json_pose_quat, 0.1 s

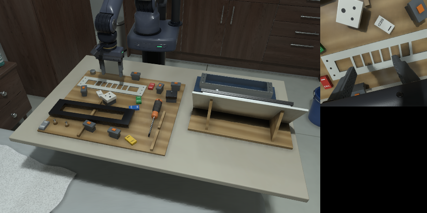R 565 -67 95, 0 0 -100, -8 -100 0, 69. Base. Camera 1493 271 715, -76 -10 -64, -14 99 0
{"arm": {"position": [0.565, -0.067, 0.095], "rotation": [0.002, 0.999, -0.041, -0.001], "gripper": 0.069}, "base": [0.000, 0.000, 0.000]}

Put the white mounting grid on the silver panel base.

{"arm": {"position": [0.569, -0.065, 0.071], "rotation": [0.001, 0.999, -0.041, 0.002], "gripper": 0.070}}
